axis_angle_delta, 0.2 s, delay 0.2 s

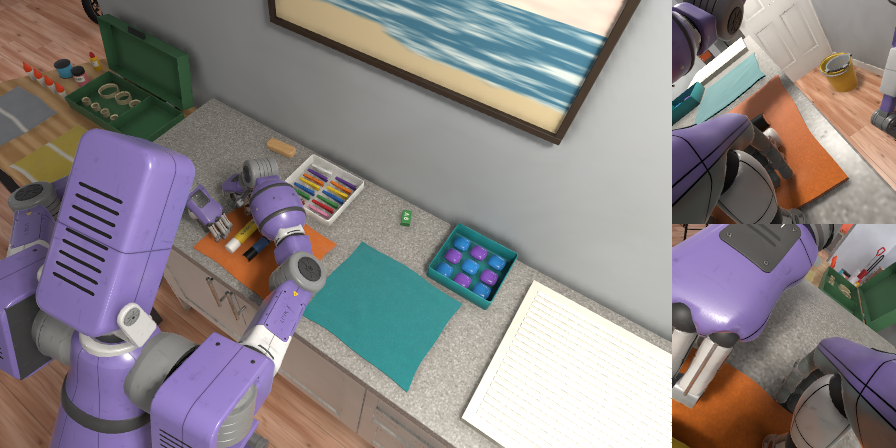R 557 147 15, 0 -4 -100, 19 98 -4, 33, tips 15 22 124, 21 70 125, 4 70 125, -12 70 122. L 450 169 16, 0 -4 -100, 19 98 -4, 32, tips 15 -23 124, 21 -70 126, 4 -70 125, -12 -70 122. Base. Camera -25 -421 1013, 53 25 -81, 43 -90 1

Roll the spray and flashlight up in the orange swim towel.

right position: 0.0 -0.5 -0.3; rotation: 0.71 0.70 0.06 0.2; gripper: 2.2; thumb: 0.0 0.6 0.0; index: 0.0 -0.6 0.0; middle: 0.0 -0.6 0.0; ring: 0.0 -1.0 0.0
left position: -0.2 -0.6 -0.3; rotation: 0.97 0.23 0.02 0.3; gripper: 1.8; thumb: 0.0 -0.7 0.0; index: 0.0 0.8 0.0; middle: 0.0 0.8 0.0; ring: 0.0 0.8 0.0
base: 0.0 0.0 0.0
